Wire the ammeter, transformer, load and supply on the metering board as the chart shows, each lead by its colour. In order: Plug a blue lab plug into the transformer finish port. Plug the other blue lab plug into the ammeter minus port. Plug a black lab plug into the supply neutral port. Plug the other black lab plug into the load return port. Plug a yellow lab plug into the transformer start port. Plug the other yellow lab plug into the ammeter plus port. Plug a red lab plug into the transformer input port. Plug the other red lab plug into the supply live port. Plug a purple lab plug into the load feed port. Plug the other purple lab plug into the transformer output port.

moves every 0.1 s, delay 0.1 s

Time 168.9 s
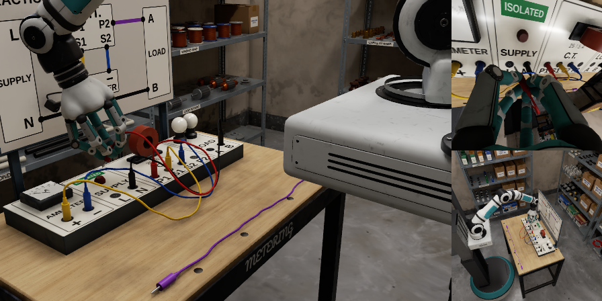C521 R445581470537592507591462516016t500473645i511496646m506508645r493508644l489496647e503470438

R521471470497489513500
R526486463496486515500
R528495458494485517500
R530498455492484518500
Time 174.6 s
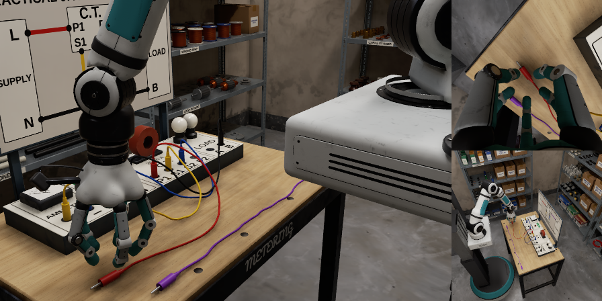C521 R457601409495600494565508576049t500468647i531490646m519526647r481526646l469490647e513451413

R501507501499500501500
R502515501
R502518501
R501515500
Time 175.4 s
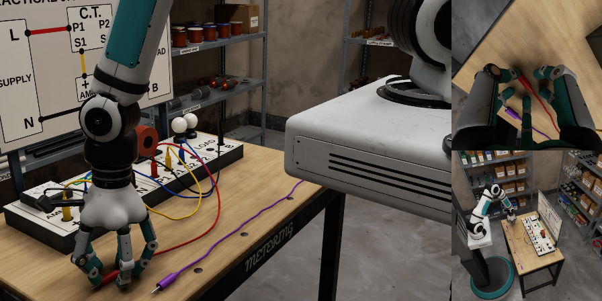C521 R457611409494600493565509576049t500467646i531490646m519526647r481526646l469490647e507457413

hold
hold
R503502501
Rt500501500i497501500m498497500r502498500l503501500
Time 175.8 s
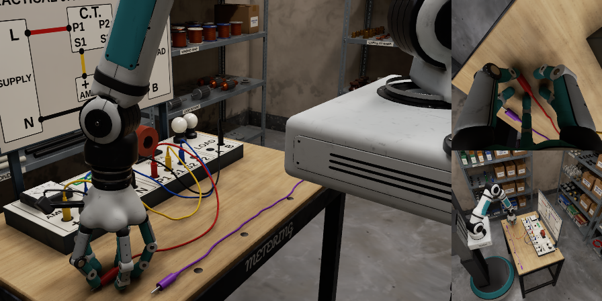C521 R457612409494600493565509576049t500466647i531490646m519526646r481526646l469490647e506458413

Rt500501500i495501500m497496500r503497500l505501500
Rr503497500
Rt500501500i495502500m497496500r502496500l505502500
Rt500501500i495502500m497496500r502496500l505502500
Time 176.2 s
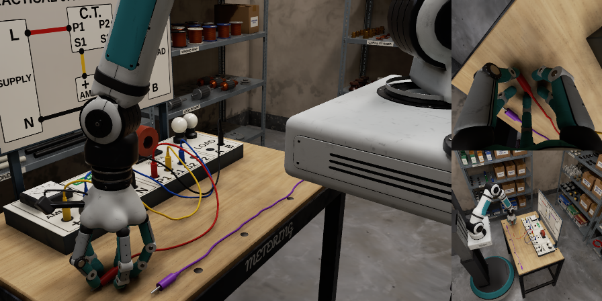C521 R457612409494600493565509576044t500466647i527491647m516523646r483523646l474491647e506458413

Ri495502500r502497500l505502500
Ri495502500m497497500r503497500l505502500
Ri495502500m497496500r503497500l505502500
Ri495502500r502497500l505502500
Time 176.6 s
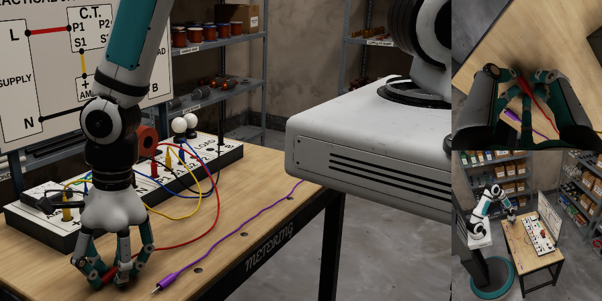C521 R457612409494600493565509576037t500466647i521493647m513518646r486519646l479493647e506458413

R502501500i495502500m498496500r502497500l505502500
Ri495501500m498496500r502497500l505502500
Ri494501500m497496500r502497500l506502500
Ri494502499m497496500r502497500l506502499
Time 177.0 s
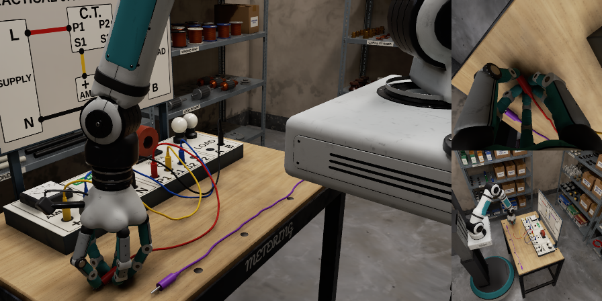C521 R457612409494600493565509576031t500467647i515495647m510514646r488516646l485495647e506458413

Ri494502499m497496500r503496500l506502499
Ri499501499m500501500l501500499
Rt500501500i498501499m499499500r500499500l503501499
R502499499t500505498i494502496m496495497r503496497l508502496
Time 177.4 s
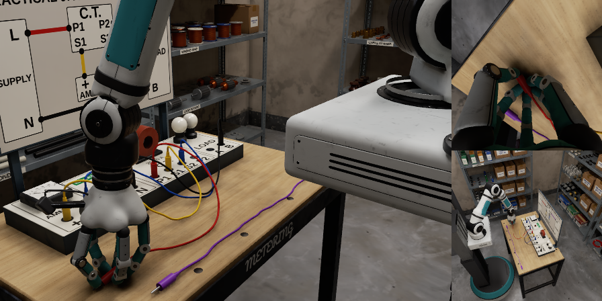C521 R457612409494600493565509576028t500466647i513496647m510512647r490513647l486496648e506458413

R502494500t500506498i492503496m495494496r503495496l509503495
R502486500
R501476500t500504499
R501478500m496495497r503496498
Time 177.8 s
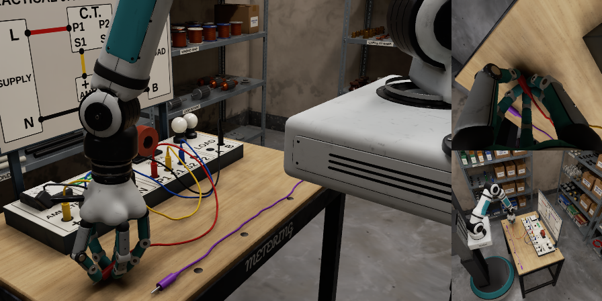C521 R457608409494600493565509576025t500468646i512496647m509511646r491513646l487496647e508456413

R501489500
hold
hold
hold
